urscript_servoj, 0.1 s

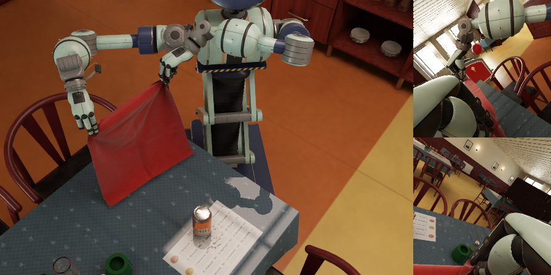R joints 56 92 -29 98 100 -64 -5, 502 -516 339, 27 7 -96, 94 21 28, 0, tips 15 39 125, 24 48 125, 7 50 126, -10 43 56. L joints 118 -7 -79 112 66 -64 74, 284 -273 339, 16 -27 -95, -47 83 -31, 0, tips 15 -39 126, 24 -49 125, 7 -51 126, -10 -43 56. Torso joints 295. Camera 1411 -251 1384, -63 7 -78, 10 99 1
servoj([0.9850, 1.6024, -0.5022, 1.7040, 1.7479, -1.1085, -0.0876]) # right
rq_move(255) # right
set_thumb([0.015, 0.039, 0.125]) # right
set_index([0.024, 0.048, 0.125]) # right
set_middle([0.007, 0.050, 0.126]) # right
set_ring([-0.010, 0.043, 0.056]) # right
servoj([2.0646, -0.1156, -1.3747, 1.9484, 1.1488, -1.1145, 1.2936]) # left
rq_move(255) # left
set_thumb([0.015, -0.039, 0.126]) # left
set_index([0.024, -0.049, 0.125]) # left
set_middle([0.007, -0.051, 0.126]) # left
set_ring([-0.010, -0.043, 0.056]) # left
set_torso([0.295])

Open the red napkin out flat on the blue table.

servoj([1.0133, 1.6736, -0.4985, 1.6744, 1.8282, -1.1095, -0.1384]) # right
set_thumb([0.017, 0.057, 0.119]) # right
set_index([0.021, 0.040, 0.121]) # right
set_middle([0.006, 0.042, 0.121]) # right
servoj([2.2643, -0.1600, -1.3976, 1.9001, 1.2235, -1.0195, 1.4048]) # left
set_thumb([0.016, -0.055, 0.120]) # left
set_index([0.022, -0.042, 0.122]) # left
set_middle([0.006, -0.043, 0.123]) # left
set_ring([-0.010, -0.042, 0.056]) # left
